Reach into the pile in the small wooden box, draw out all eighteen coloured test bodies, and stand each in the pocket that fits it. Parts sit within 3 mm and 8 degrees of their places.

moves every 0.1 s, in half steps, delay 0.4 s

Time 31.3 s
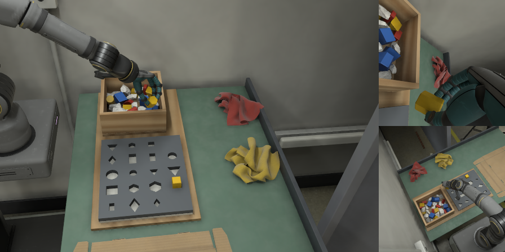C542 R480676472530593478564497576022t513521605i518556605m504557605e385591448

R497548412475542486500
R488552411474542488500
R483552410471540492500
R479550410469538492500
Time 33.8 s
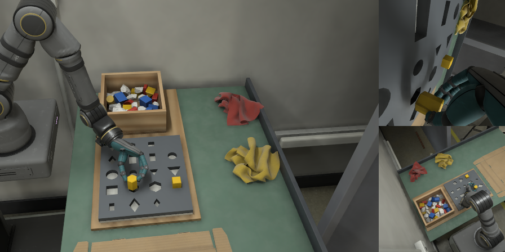C542 R469705421507552415600502510022t513521604i517556606m504556605e415604456

hold
R502502499502500499500
hold
hold
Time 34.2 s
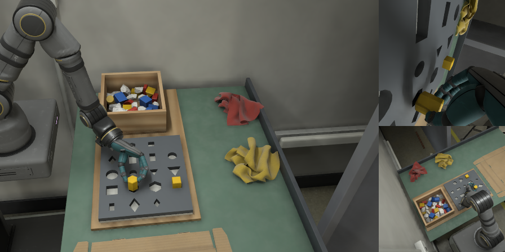C542 R469706421508554416599502511022t513521604i517556606m504556605e415603455

hold
R500500500501502502500
R501502502501504502500
R503506501
R503512501
R502514499501502502500
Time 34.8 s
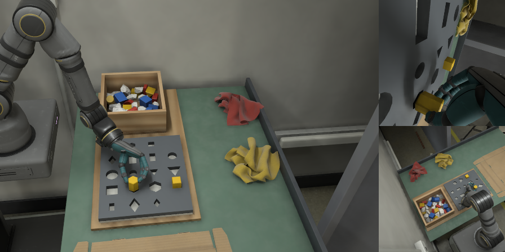C542 R470707421508556417599502511022t513521604i517556606m504556605e415603455

R502514499
R502512499
R500510500
R500508500
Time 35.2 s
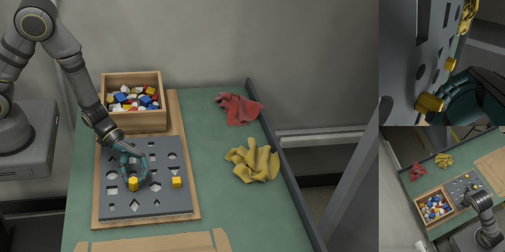C542 R470708421506556417600503509022t513521604i517556606m504556605e415604455

hold
hold
hold
hold
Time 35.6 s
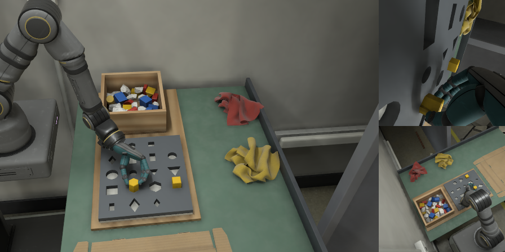C542 R470710421505556417600503509022t513521604i517556606m504556605e417605456

Rt500504499i500497499m500499500
Rt500501500i500499500m500499500
Rt500499500i500501500m500501500
Rt500498500i500502500m500502500
Rt500498500i500503500m500503500
Rt500497500i500503500m500503500
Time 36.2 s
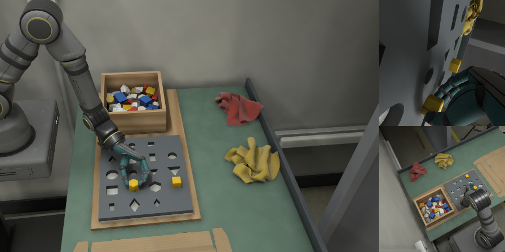C542 R470710421505556417600503509023t513521604i517556606m504557605e418606456

Rt500495500i500507500m500505500
hold
Rt500498500m500503500
Rm500502500
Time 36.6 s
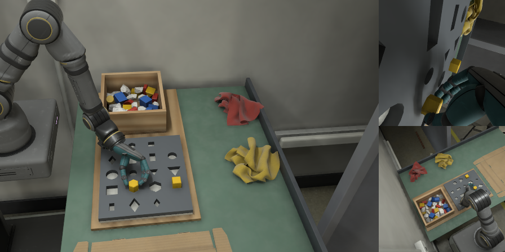C542 R470710421505556417600503509027t513519604i518558606m504559605e418606456

Ri500500499
hold
hold
hold
R500488500t500499500i500501500m500501500
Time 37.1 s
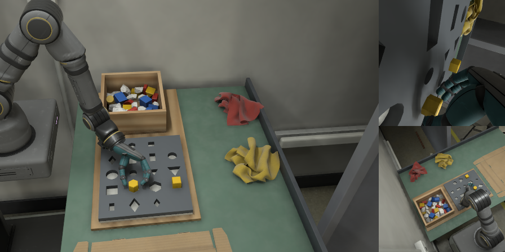C542 R470710421505556417600503509037t513515604i518564605m504564605e418606456

R500476500
R503458507502498499500
R505448519506496498500
R509438546510490498500
R510434573514486497500
R513436596518482497500
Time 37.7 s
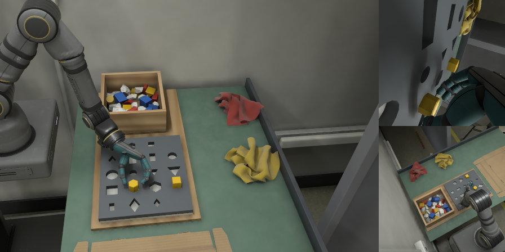C542 R470708421505556417600503509038t513514604i518565605m504565605e416605456

R511442607520480497500
R509448614521478499500
R504454618519476499500
R502458619518474502500
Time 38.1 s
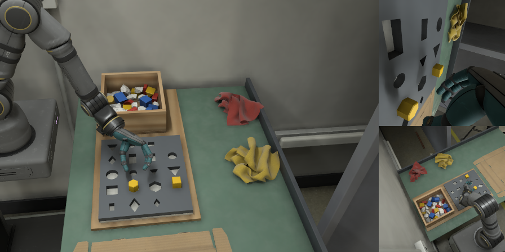C542 R471701426509559420599502513038t513514604i518565605m504565605e407599455

R500462620518472502500
R498468620519472504500
R495476622517472506500
R493486624518472508500
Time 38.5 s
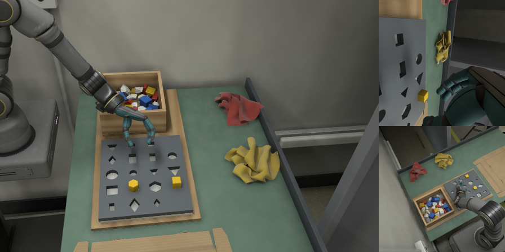C542 R472692446519568429597499525038t513514604i518565605m504565605e397594454

R492490625516470509500
R492494625517472511500
R487496625515472511500
R489500624515474511500
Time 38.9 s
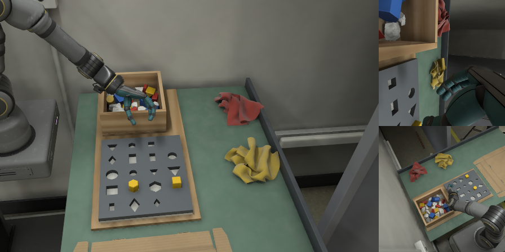C542 R472687465528575439592498539038t513514604i518565605m504565605e391593454

R489504624516472513500
R486510623516472513500
R484512622516472515500
R478518622515474516500
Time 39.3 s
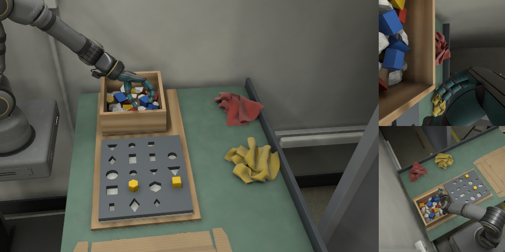C542 R471686485532581450585499552038t513514604i518565605m504565605e391593456

R475522616515476516500
R478536594513480512500
R484548566509486507500
R493556537506492504500
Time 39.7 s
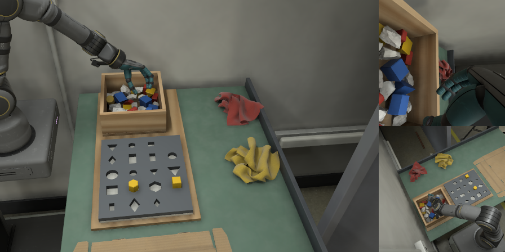C542 R468688504532586461577500564038t513514604i518565605m504565605e394594460

R496552519
R500536506
R500520500
hold
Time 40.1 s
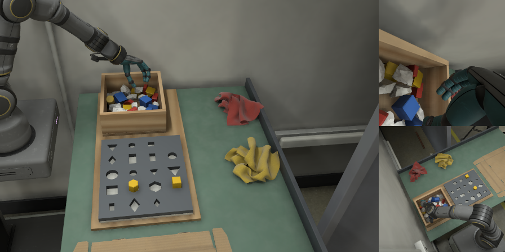C542 R465694519530590469570501571038t513514604i518565605m504565605e399597465

hold
hold
hold
R507508495
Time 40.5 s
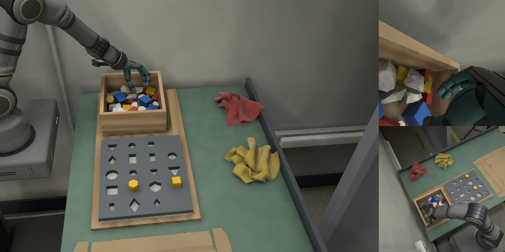C542 R465699521530591470569501572038t513514604i518565605m504565605e403600468

R511520489501498502500
R516532485503498503500
R517540483
R516540485
R513536489
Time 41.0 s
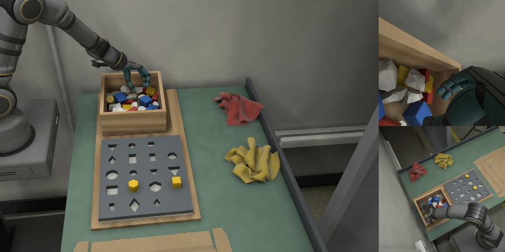C542 R465700521530591471569501572038t513514604i518565605m504565605e403600468

R510528492
R508522493
R507514495
hold
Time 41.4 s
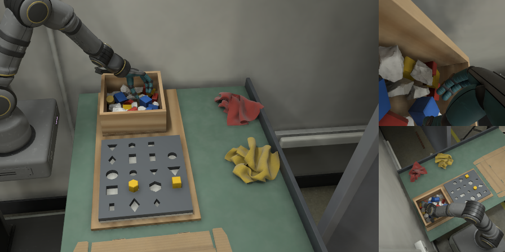C542 R467706518529592472569501573038t513514604i518565605m504565605e406602469

hold
hold
hold
Rt500505500i500496500m500495500
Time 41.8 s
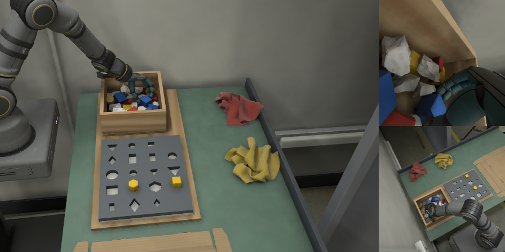C542 R468710518529592472569501573038t513514604i518565605m504565605e409604470

hold
Rt500505500i500496500m500495500
Rt500505500i500496500m500495500
Ri500496500m500495500
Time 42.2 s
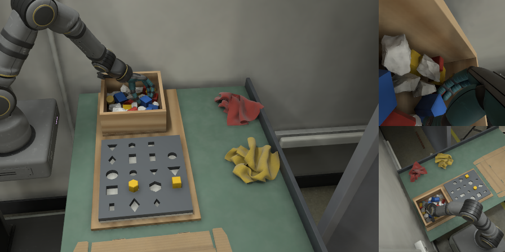C542 R469710518529592472569500573038t513514604i517565605m504565605e409604470

Rt500499500i500496500m499500500
Rt500503499i500499500m500499499
Rt501508498i500498499m500498499
Rt501513497i500496499m500497499
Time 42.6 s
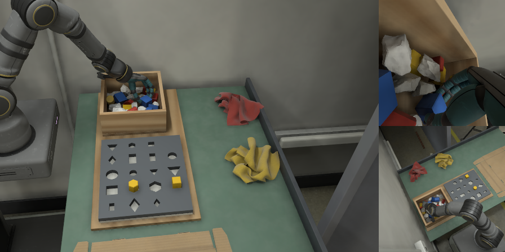C542 R469710518529592472569501573029t513519605i517560605m504560605e409604470

Ri500495499m500496499
Ri500494499
Rt500510498
hold
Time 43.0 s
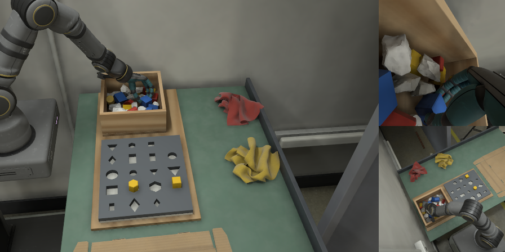C542 R469710518529592472569501573027t513519604i517560605m504559605e409604470

R499496498
R499488498
R499474498
R499458498
R500438496
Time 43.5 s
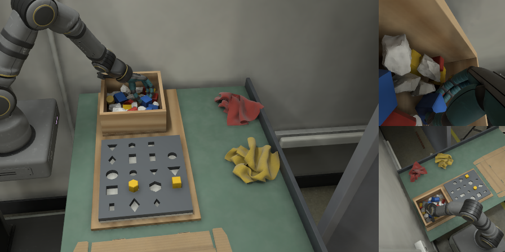C542 R469710518529592472569501573027t513520604i517560605m503559605e409604470

R503416497
R510402488506502498500
R522394474511504496500
R534394455518506491500
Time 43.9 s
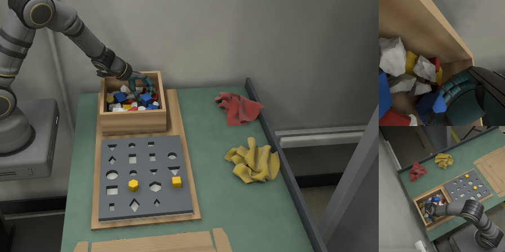C542 R468707518529592472569501573027t513520604i517560605m503559605e408603469

R542396441522506490500
R546406429524508491500
R550418417528508494500
R553434407530510499500
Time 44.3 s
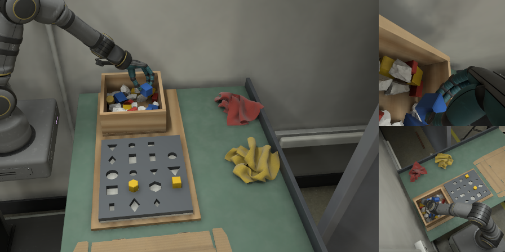C542 R470694516529592474569499572027t513520604i518560605m503559605e400597464

R555452396532510505500
R552470388532512511500
R547484382534512515500
R539500376536512521500
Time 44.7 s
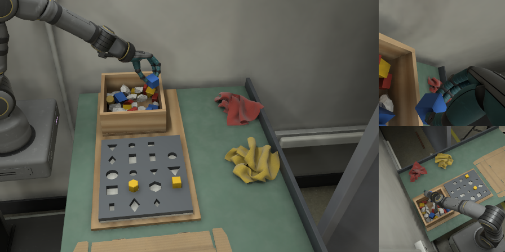C542 R475680509533593482571488569027t513520604i518560605m503559605e392593456

R531514373536512523500
R522526372536512527500e539508473
R510530374536512527500
R502532375537512529500
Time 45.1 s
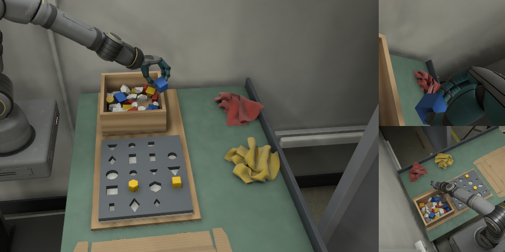C542 R484673492529596498576478561026t513520604i518559605m503559605e390592451

R496536377537512529500
R490538382537512529500
R482542385538512528500
R474542392538512526500
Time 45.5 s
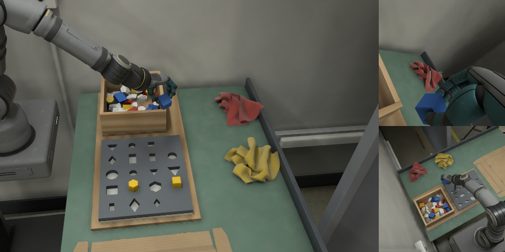C542 R488675473516597516582478552026t513520604i518559605m503559605e395593448

R466540399538512526500
R461538403537512525500
R458540405539512524500
R454540406541512523500
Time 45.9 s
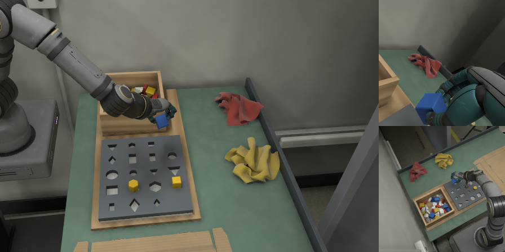C542 R486681455503594534589482543026t513520604i518559605m503559605e402596442

R450538408541512523500
R444536414542510521500
R437534417542510521500
R431534424541512519500
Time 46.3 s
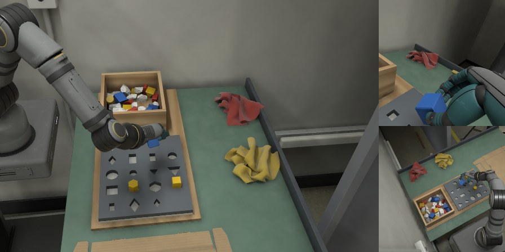C542 R481687441494585552593486534026t513520604i518559605m503559605e410601435

R426530428543512518500
R425528432542512516500
R427526438540510515500
R439530451535508513500
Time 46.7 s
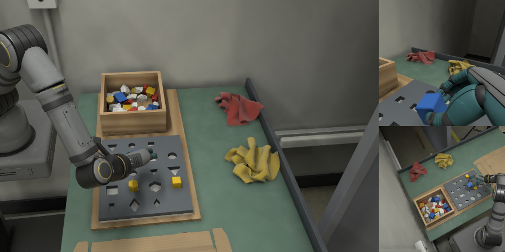C542 R473691429489572568596490526026t513520604i518559605m503559605e415608425

R458540467525506510500
R476546481
R490546491
R497536497
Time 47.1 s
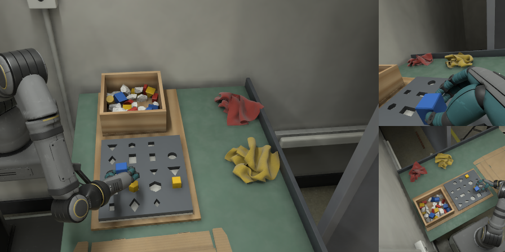C542 R461696417488552585598495517026t512521604i518559605m503559605e417615415

hold
hold
hold
hold
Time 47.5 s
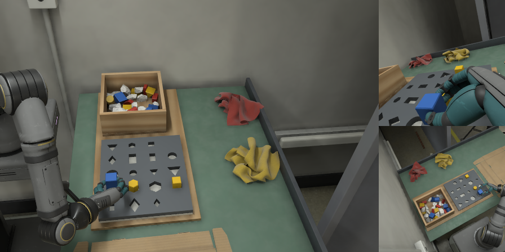C542 R455702413488542590599497514026t512521604i518559605m503559605e418623408

R501504502
R499508503503502501500
R497512503
R494512502505502502500
hold
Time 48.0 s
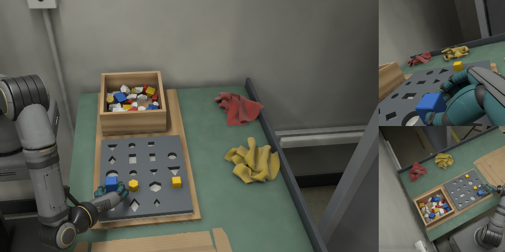C542 R455705413488542590599497514026t512521604i518559605m503559605e418625407

hold
R500502500
hold
R500500500
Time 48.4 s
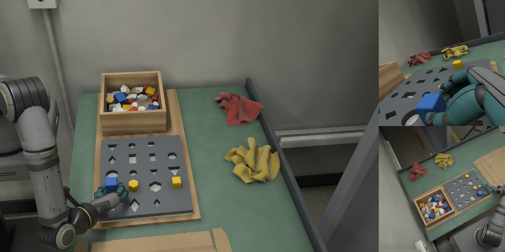C542 R455706413489540591599497513026t512521604i518559605m503559605e418626406

hold
hold
hold
hold
hold
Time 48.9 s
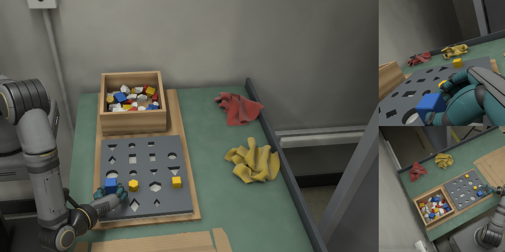C542 R454707413489539591599498513026t512521604i518559605m503559605e419627406

R501500502
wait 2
R500500500498500501500
R500502500e507502506
R501506502
R501510502
R503512503
R503512501
R503512501
R501512502
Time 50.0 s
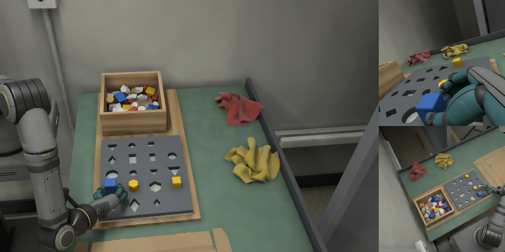C542 R454707413489540591599498513026t512521604i518559605m503559605e419627407

hold
hold
hold
hold
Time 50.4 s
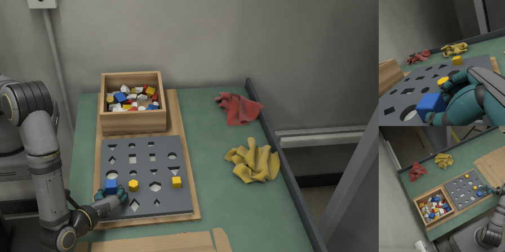C542 R455709414488540591599498513026t512521604i518559605m503559605e420628406

Rt501507499i499495499
Rt500502500i500498500m500499500
Rt500499500i500501500m500501500
Rt500499500i500502500m500502500
Rt500499500i500502500m500503500
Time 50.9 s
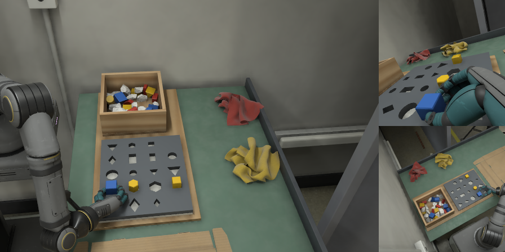C542 R455710414489540591599498513026t512521604i517559605m503559605e420629406

Rt500498500i500503500m500503500
Rt500495500i500505500m500505500
Ri500503500
Ri500502500
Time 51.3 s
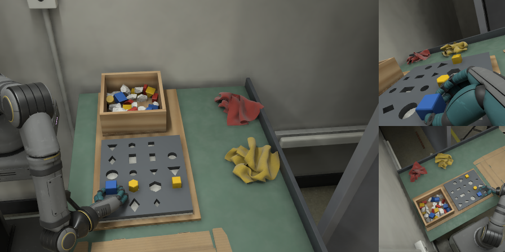C542 R454710414489540591599498513030t512518604i517561605m503561605e420629406

hold
hold
hold
R500490500
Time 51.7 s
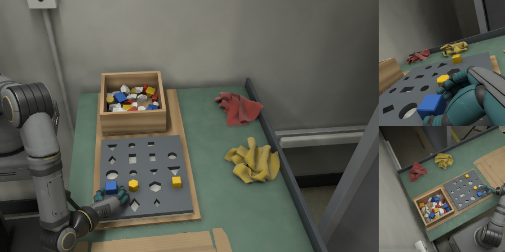C542 R455710414489540591599498513039t512514604i517565605m503566605e420629406

R501480502
R505464509497498499500
R514456520495492498500
R530454546490484495500
R541460568485478493500
R536472561486480492500
R524484540
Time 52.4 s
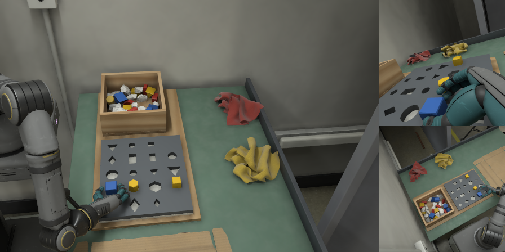C542 R455708414489540591599498513039t512514604i517565605m503566605e420627407

hold
hold
hold
hold
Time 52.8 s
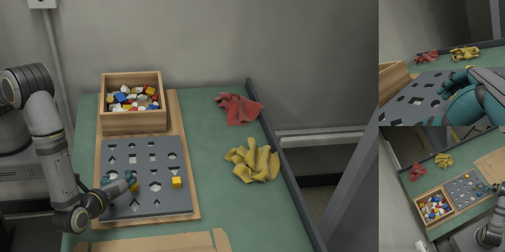C542 R459702422482546587597496523039t512514604i517565605m503566605e420620413

R512488536492490497500t501504500i500498500m500497500
R522478571485480493500t501506500i500495500m500495500
R529468605478470487500m500495500
R525462617475468486500t500505500i500495500m500495500
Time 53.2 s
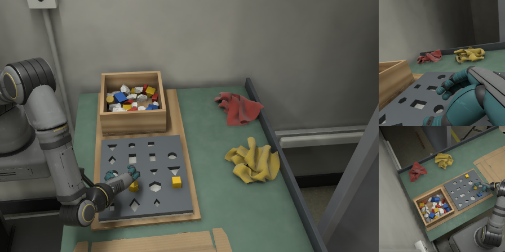C542 R460701424480548585597495525039t512514604i517565605m503566605e420619415

R517460620477466483500i500496500m500495500
R511460620477466483500t500503500i500498500m500499500
R504462618476464481500t500501500i501499500m500498500
R498466618476464481500t500503500i500498500
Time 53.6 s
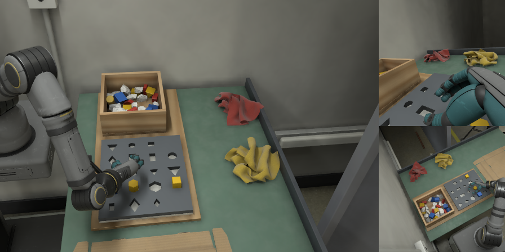C542 R463698434474555579594494535030t513519604i517561605m503561605e420615420

R493472616475464479500t500507498i500496499m500497499
R489476613477466479500t500502500i500499500m500499500
R486480610477464479500t500498500
R483482607479464478500
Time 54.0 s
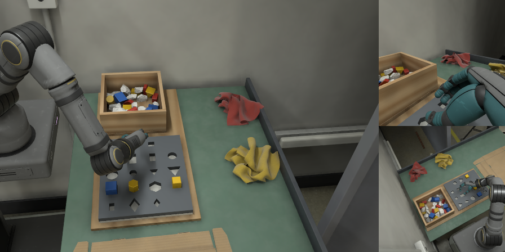C542 R465693452466567566585491552024t513521605i518558605m503558605e417607430

R485484606479464478500
R485486606481466477500
R486490606480466475500
R486494606482466475500
